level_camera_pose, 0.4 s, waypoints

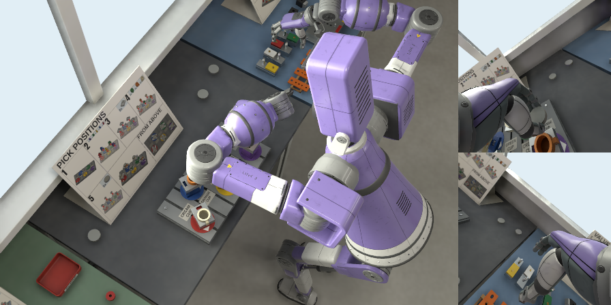R 239 1439 1179, 0 100 -1, -93 0 36, 84, tips 15 -3 124, 24 96 125, 7 96 125, -10 40 66. L 88 1476 877, 0 100 1, 89 1 -46, 31, tips 16 -22 124, 25 -68 126, 6 -68 125, -10 -43 55. Base. Camera 1623, 2 89 46, 100 -2 0
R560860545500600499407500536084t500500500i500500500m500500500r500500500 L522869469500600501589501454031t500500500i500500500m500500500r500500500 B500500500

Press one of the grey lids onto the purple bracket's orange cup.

R560860545500600500407500536084t500499500 L528871461500600500594500465017t504466488i496520494m499514495
